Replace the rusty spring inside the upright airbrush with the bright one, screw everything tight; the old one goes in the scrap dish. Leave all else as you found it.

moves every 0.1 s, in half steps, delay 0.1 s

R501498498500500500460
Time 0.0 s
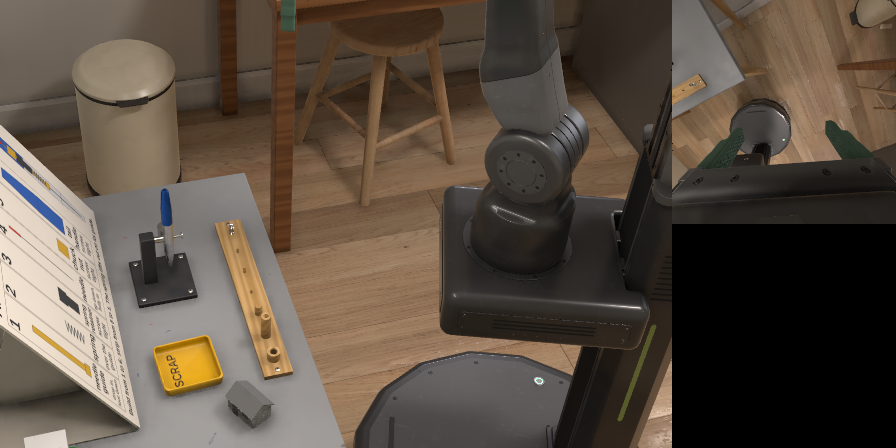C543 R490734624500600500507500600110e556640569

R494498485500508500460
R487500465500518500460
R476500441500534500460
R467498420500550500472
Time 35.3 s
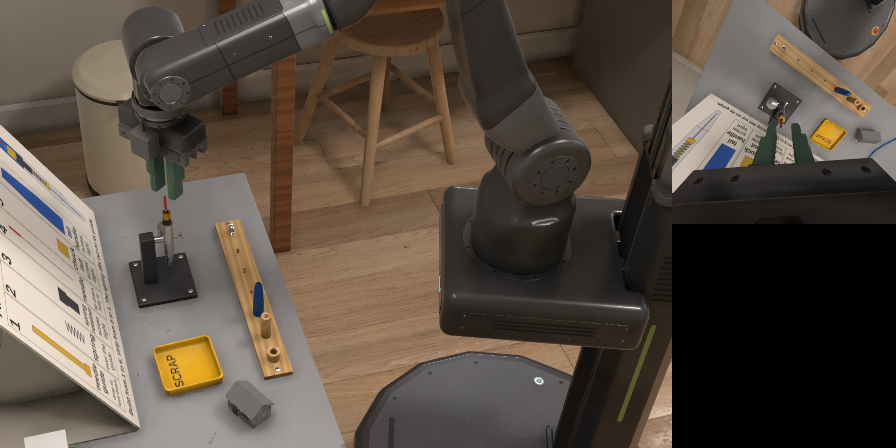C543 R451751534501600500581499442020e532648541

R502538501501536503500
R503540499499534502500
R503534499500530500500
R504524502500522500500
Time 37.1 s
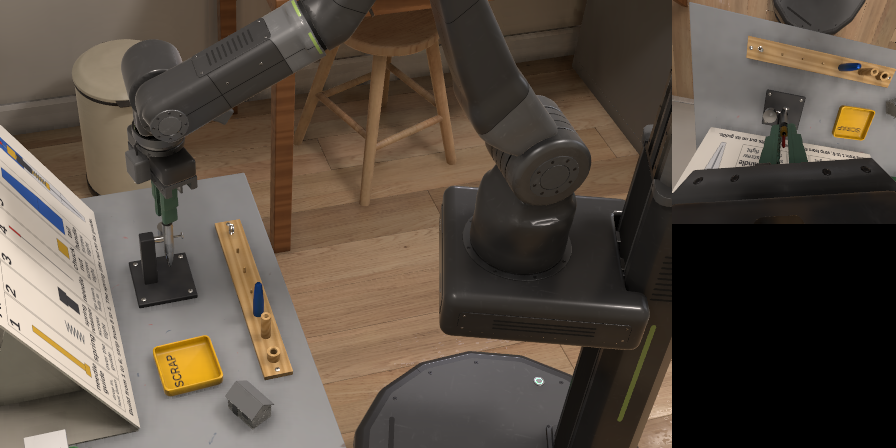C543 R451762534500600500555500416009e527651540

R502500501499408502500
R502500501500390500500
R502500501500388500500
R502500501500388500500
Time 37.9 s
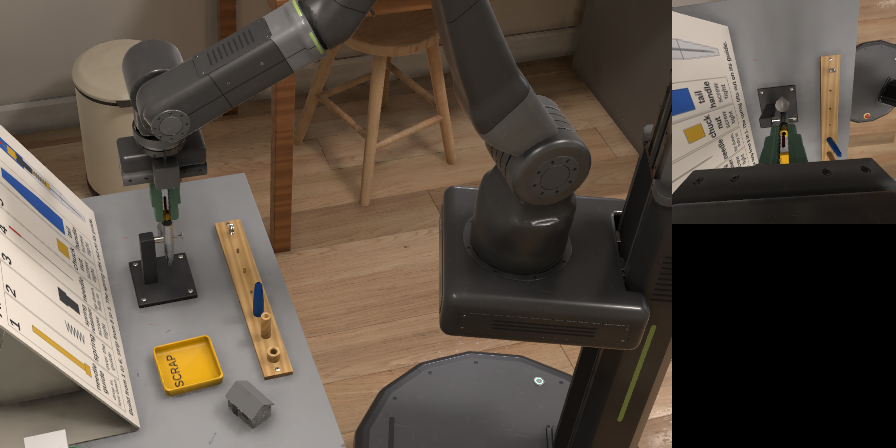C543 R451762534500600500593500537009e527651540

R502500501500388500500
R502500501500388500500
R502500501500388500500
R502500501500388500500
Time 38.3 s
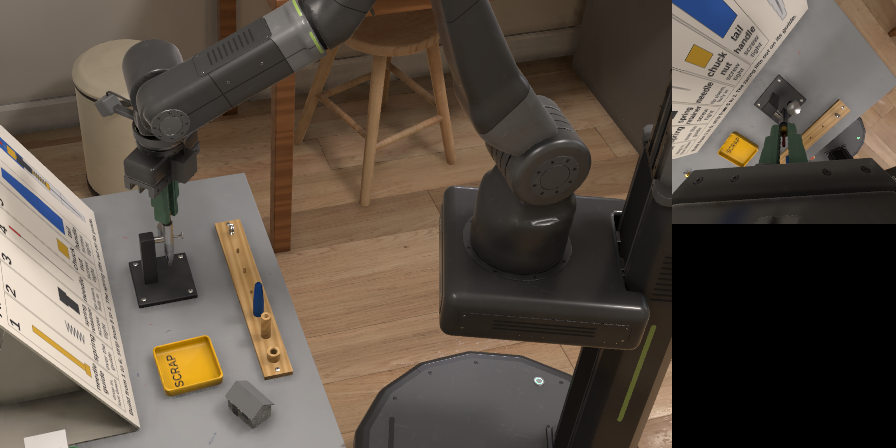C543 R451762534500600500535500594009e527651540

R502500501500388500500
R502500501500388500500
R502500501500388500500
R502500501500388500500
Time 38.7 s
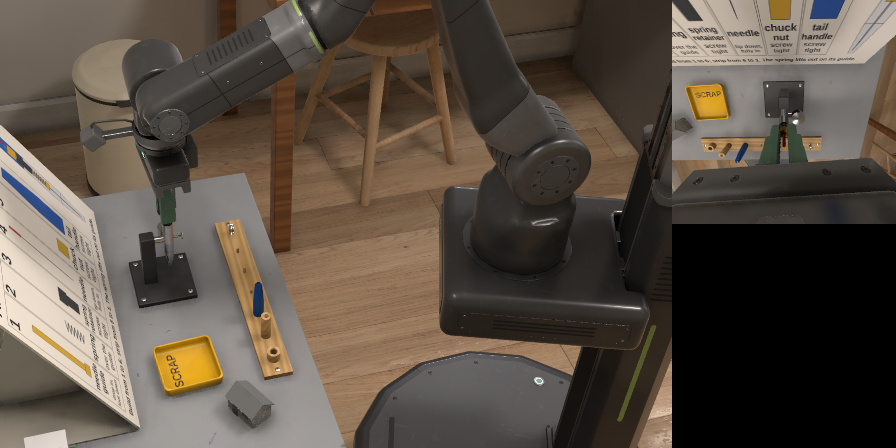C543 R451762534500600500454500589009e527651540

R502500501500388500500
R502500501500388500500
R502500501499388502500
R502500501499388502500
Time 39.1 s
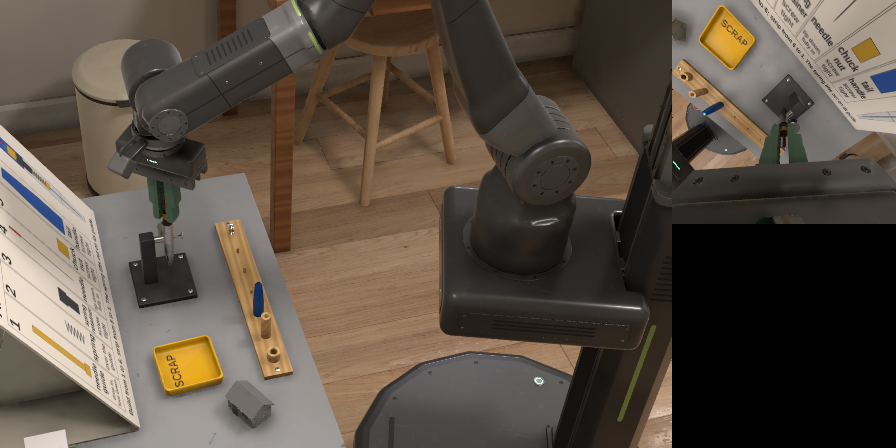C543 R451762534501600500403501526009e527651540

R502500501500388500500
R502500501500388500500
R502500501499396502514
R502500501499436502507
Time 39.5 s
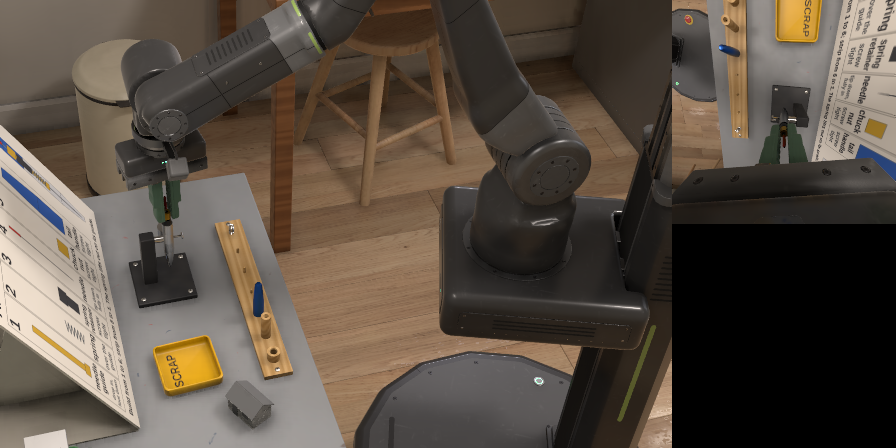C543 R451762534501600500416500446009e527651540

R502500501500476500500
hold
R502498501500508500500
R502496501500546500500
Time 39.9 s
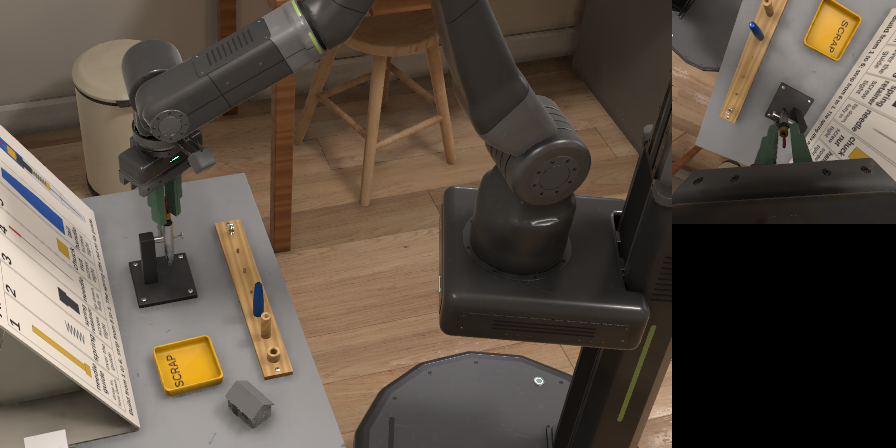C543 R451763534500600500436500424016e527651540

R502498501500584500500
R502498501500602500500
R502498501500606500500
R502498501500608500500
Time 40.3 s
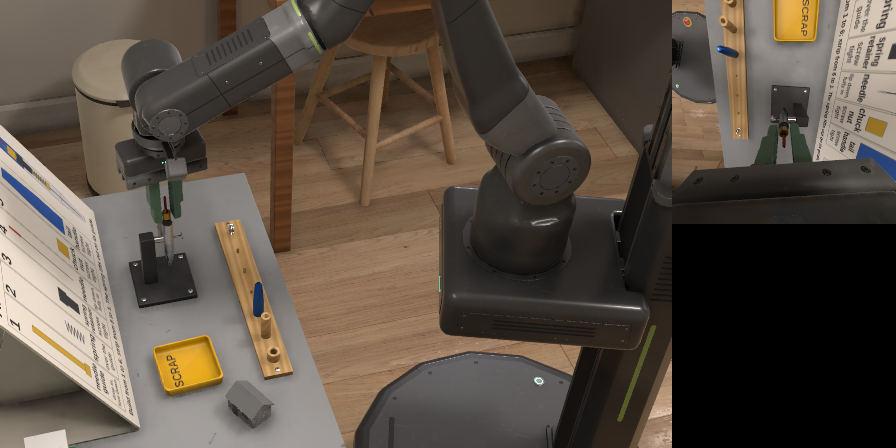C543 R451762534500600500406500465016e527651540

R503500499500608500500
R502500501500606500500
R502498501500606500500
R502498501500606500500
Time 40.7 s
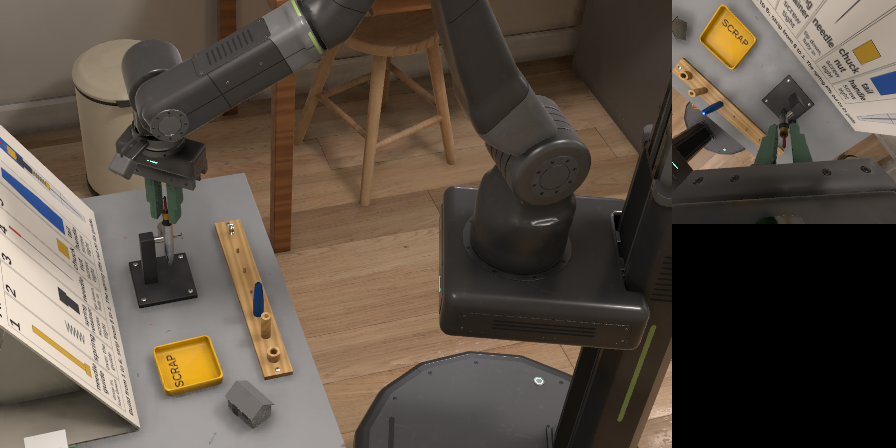C543 R451762534500600500410500543016e527651540

R502498501500606500500
R502498501500606500500
R502498501500606500500
R504500500500608500500
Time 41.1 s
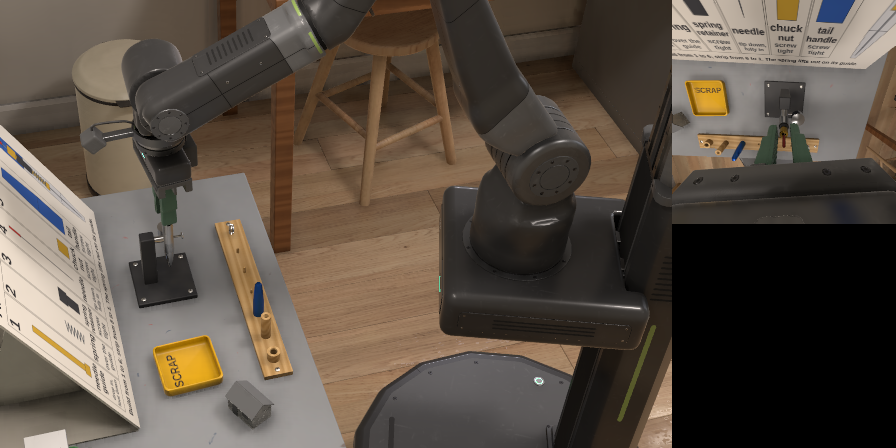C543 R451762534500600500467500594016e527651540

R504500500500608500500
R502498501500606500500
R500498500500606500500
R502498501500606500500
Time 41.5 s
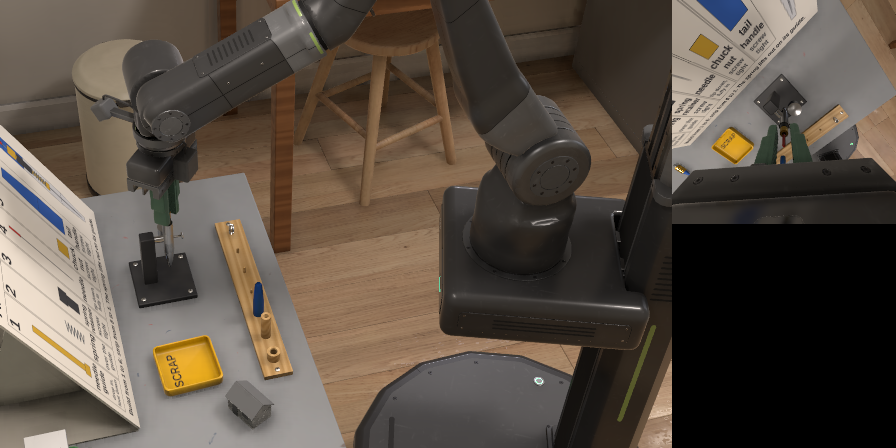C543 R451762534500600500544500590016e527651540

R502498501500606500500
R504498502500606500500
R502500501500608500500
R502498501499608502500
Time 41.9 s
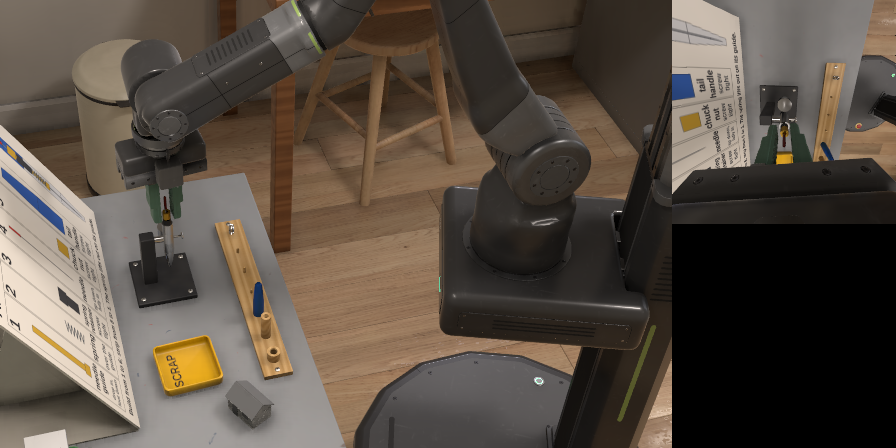C543 R451762534500600500595500531016e527651540

R502498501499606502500
R504498502500606500500
R502500501500600500500
R502500501500562500500
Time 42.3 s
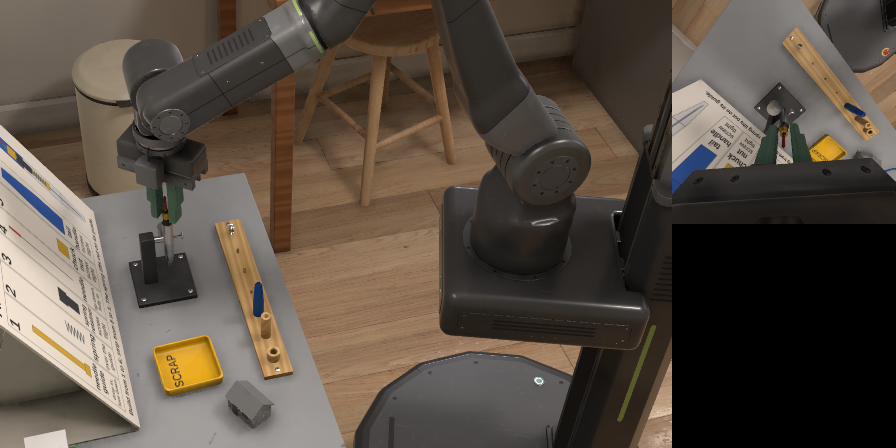C543 R451762534500600500589500454016e527651540

R503498499500522500500
hold
R502498501500500500484
hold
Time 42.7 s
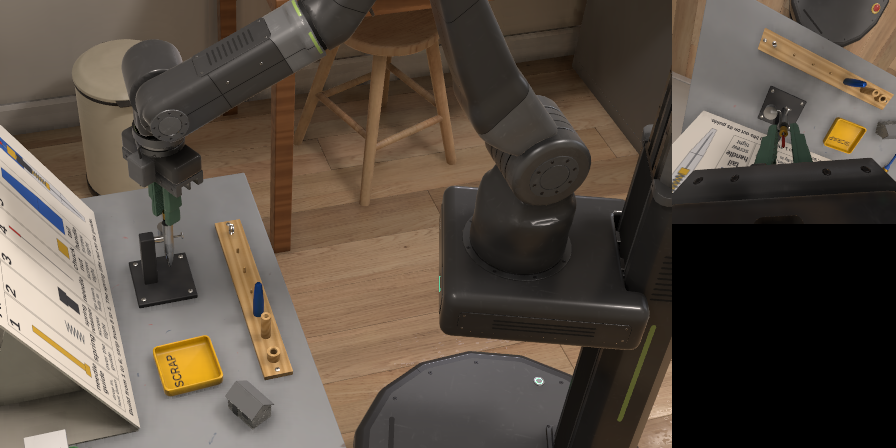C543 R451762534500600500573500431016e527651540

hold
hold
R502498501
hold
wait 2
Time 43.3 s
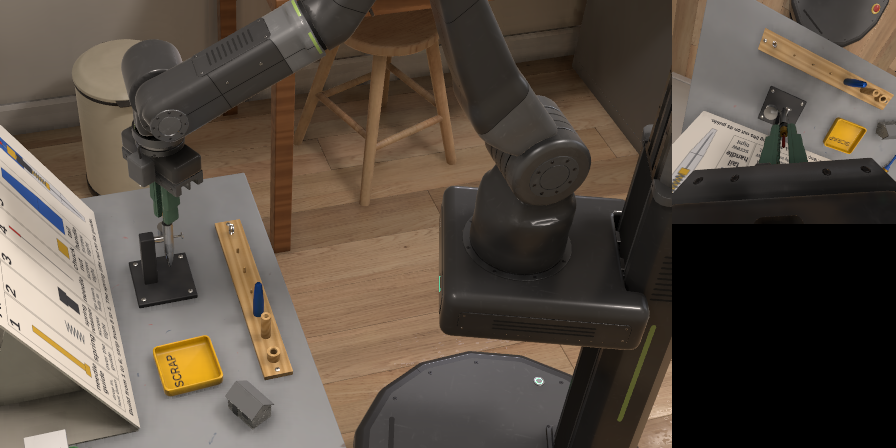C543 R451762534500600500573500431009e527651540

R502498501500454500500
R502498501500408500500
R502498501500390500500
R502498501500388500500
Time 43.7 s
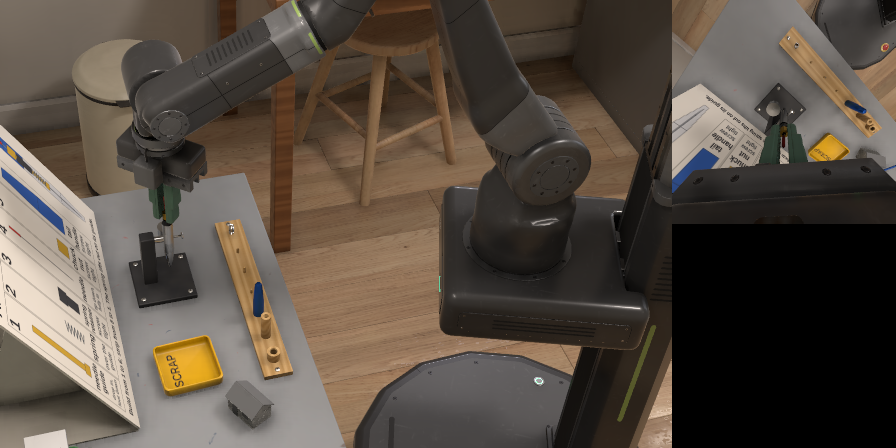C543 R451762534500600500595500468009e527651540

R502498501500388500500
R502498501500388500500
R502498501500388500500
R502498501498388499500
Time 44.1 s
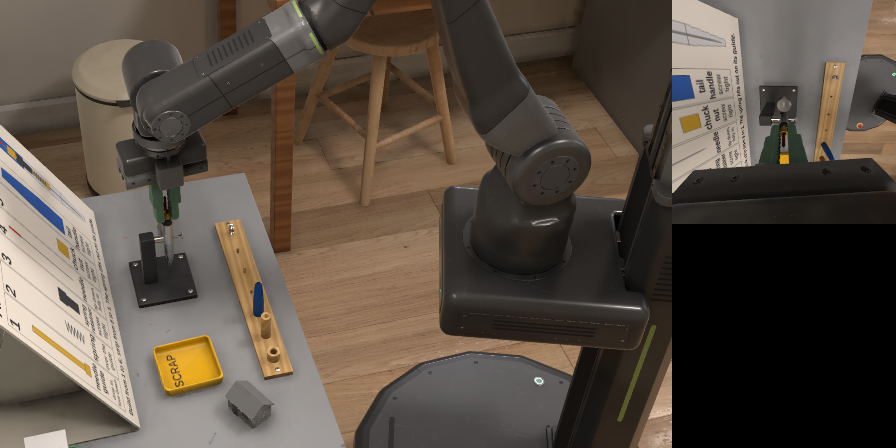C543 R451762534500600500587500549009e527651540

R502498501498388499500
R502498501500388500500
R502498501500388500500
R502498501500388500500
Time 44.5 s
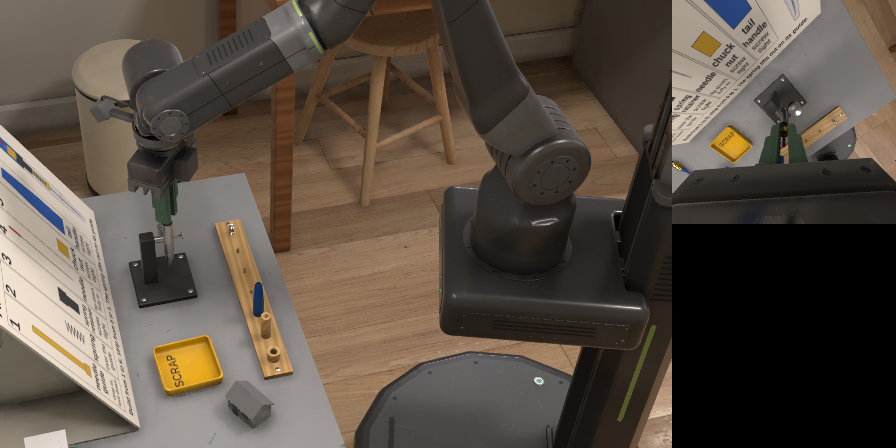C543 R451762534500600500522500597009e527651540

R502498501500388500500
R502498501500388500500
R502498501500388500500
R502498501499388502500
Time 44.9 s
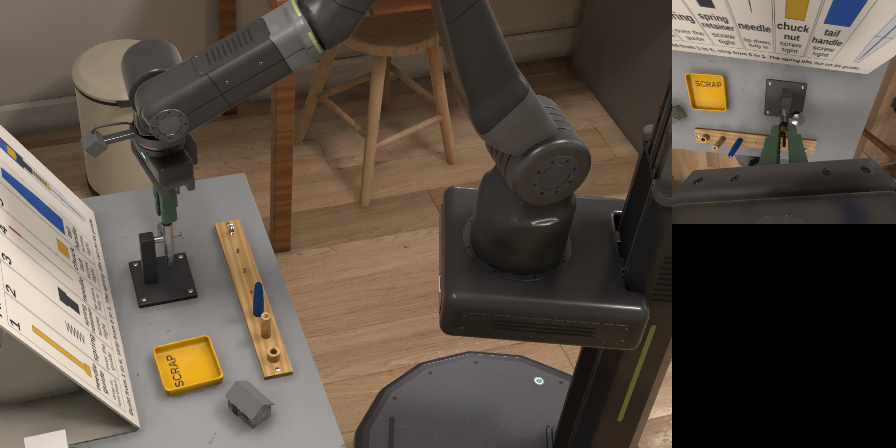C543 R451762534501600500443501582009e527651540

R502498501499388502500
R502498501500388500500
R502498501502388501500
R502498501499388502500
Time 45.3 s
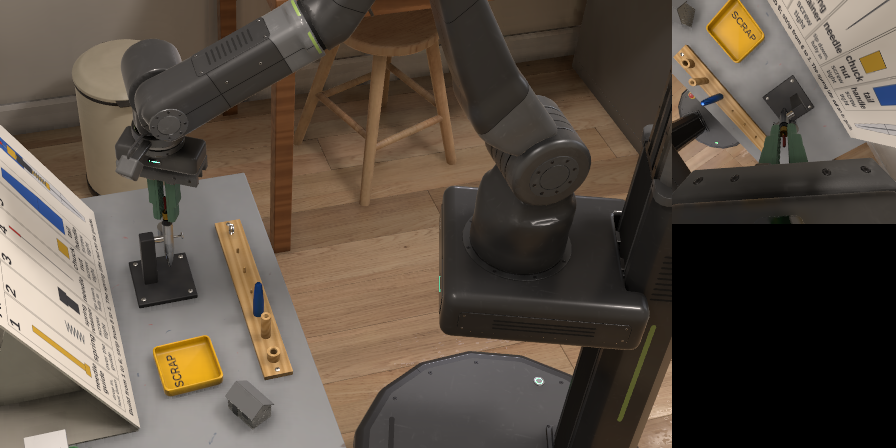C543 R451762534501600500401501513009e527651540

R502498501499388502500
R502498501500388500500
R502498501500388500500
R502498501500396500514
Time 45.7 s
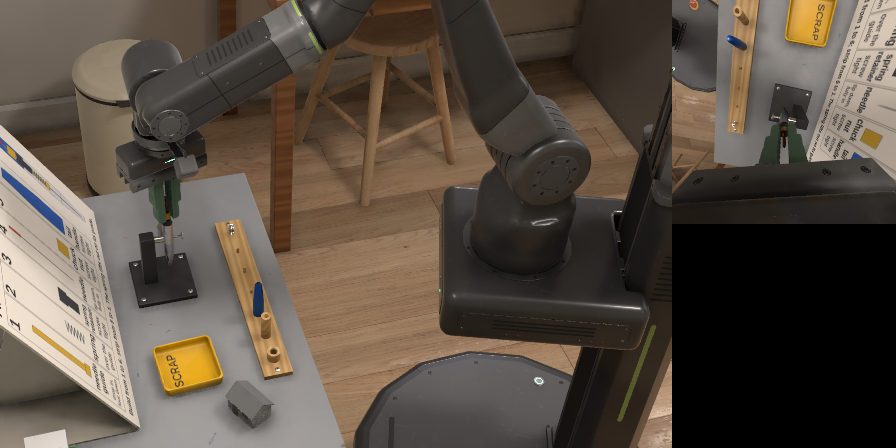C543 R451762534501600500424501435009e527651540

R502498501499434502507
hold
hold
R502498501500500500500
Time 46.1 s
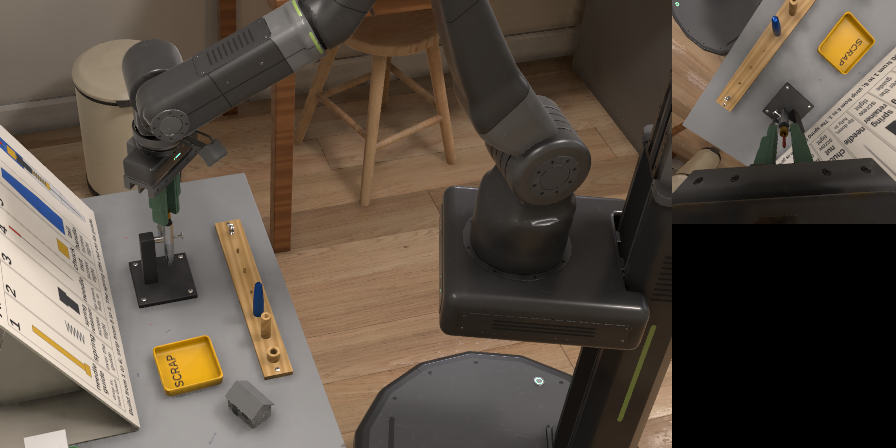C543 R451762534500600500455500411023e527651540

hold
hold
hold
hold
hold
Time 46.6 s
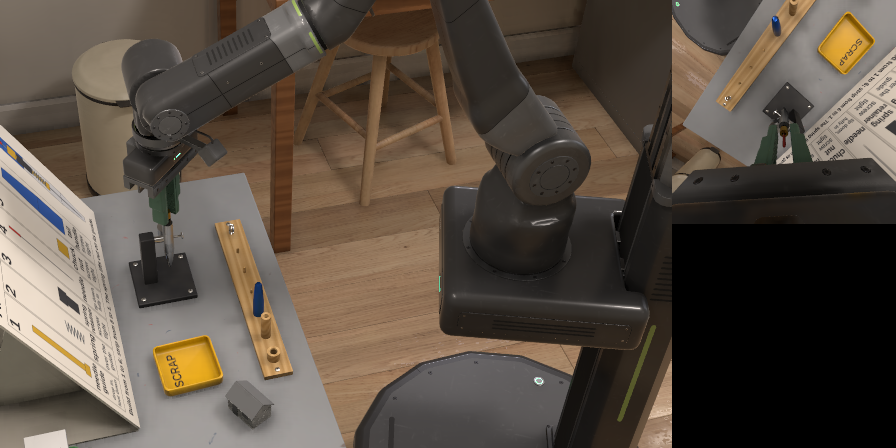C543 R451762534500600500455500411016e527651540

R502498501500508500500
R502498501500544500500
R502498501500584500500
R502500501500602500500
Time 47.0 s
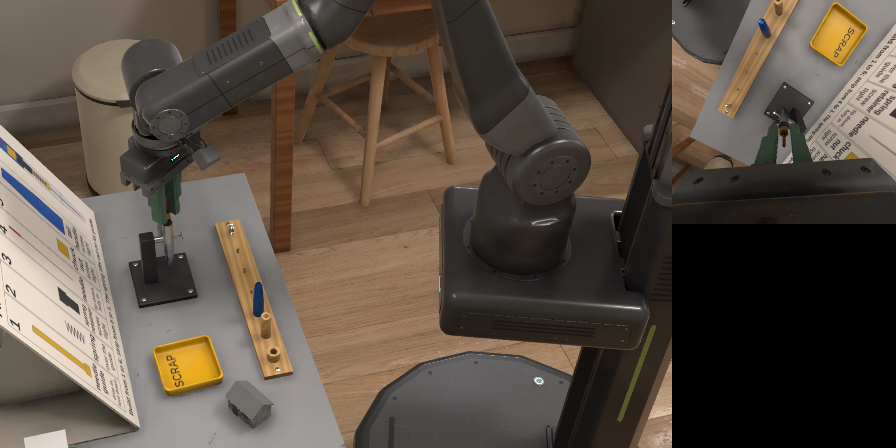C543 R451762534500600500436500423016e527651540

R502500501500606500500
R502498501500608500500
R502498501500608500500
R502498501500606500500
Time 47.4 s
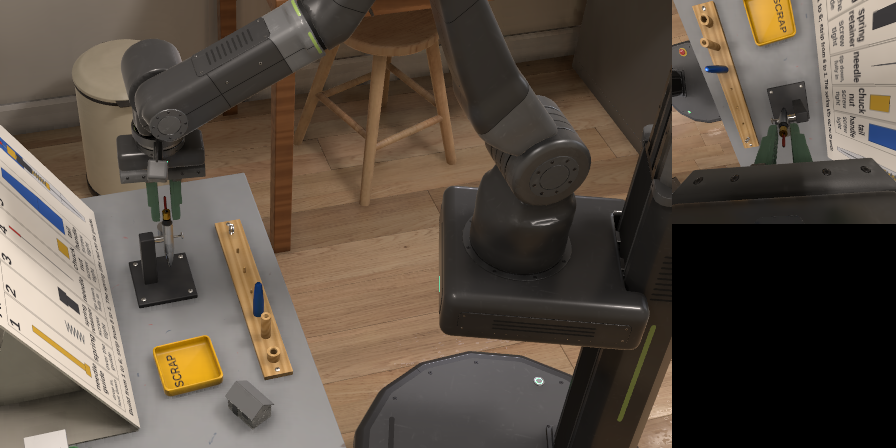C543 R451762534500600500400500491016e527651540

R502498501500606500500
R503498499500606500500
R504498500500606500500
R502498501500606500500
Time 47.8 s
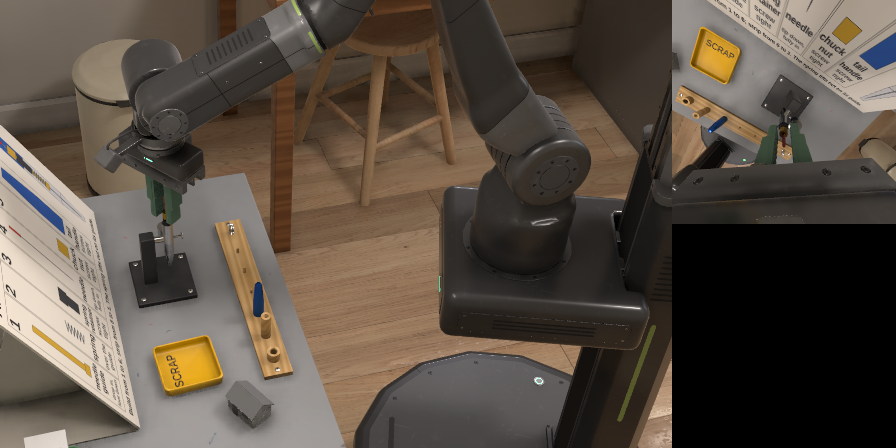C543 R451762534500600500424500565016e527651540

R502498501500606500500
R502500501500608500500
R504500502500608500500
R502498501500606500500
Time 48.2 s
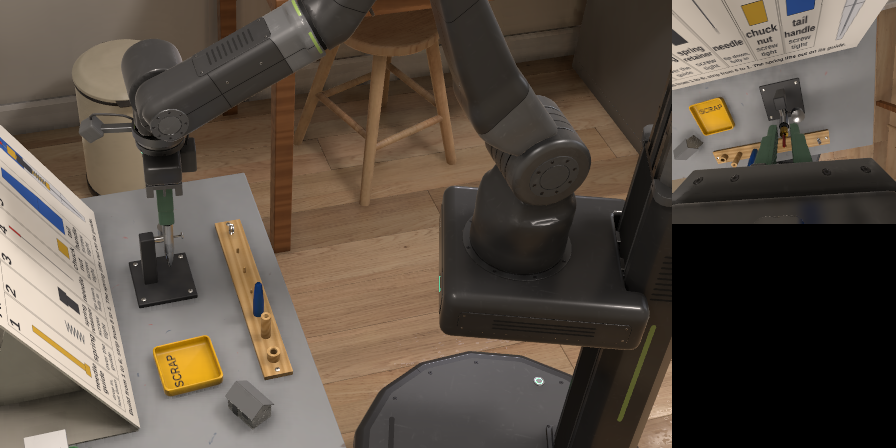C543 R451762534500600500493500600016e527651540

R502498501500606500500
R502498501500606500500
R502498501500606500500
R502498501500606500500
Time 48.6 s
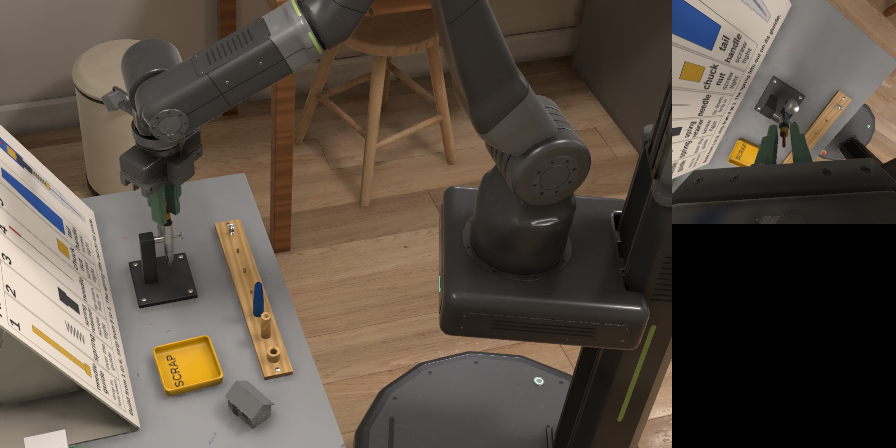C543 R451762534500600500566500575016e527651540

R502498501500608500500
R502498501500608500500
R503498499500606500500
R503500499502606501500
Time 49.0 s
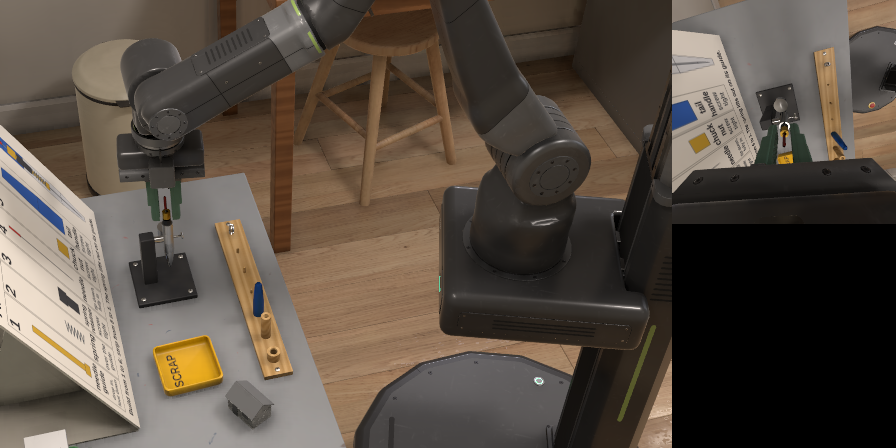C543 R451762534501600500600499505016e527651540

R502500501502600501500
R502498501499562502500
R502498501499522502500
R504498502
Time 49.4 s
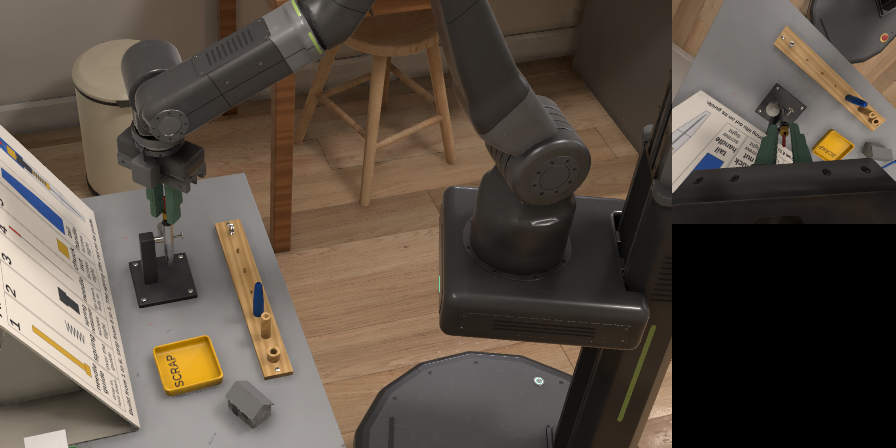C543 R451762534500600500587500450016e527651540

R502498501500500500484
R502498501
hold
hold
hold
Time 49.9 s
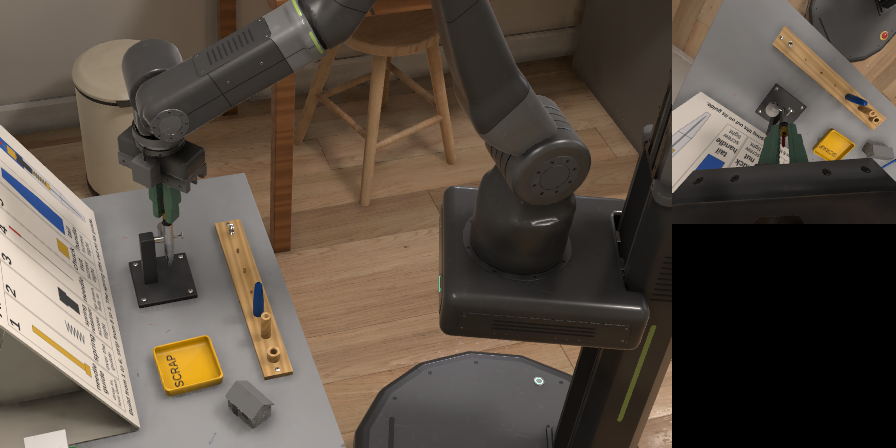C543 R451762534500600500587500450010e527651540

hold
hold
hold
R502498501500454500500
R502498501500408500500
